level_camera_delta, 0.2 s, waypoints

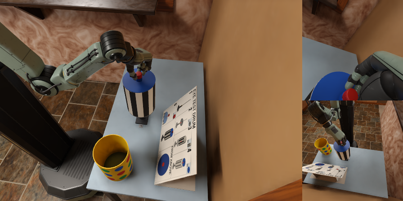R -61 585 586, 0 100 0, 60 0 80, 22, tips 19 32 149, 31 72 150, 8 74 150, -13 50 69. Camera 1715, -1 80 60, 100 1 0

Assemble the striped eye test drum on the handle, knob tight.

R500500499500536500485t501510498i499495498m500495498r500501499
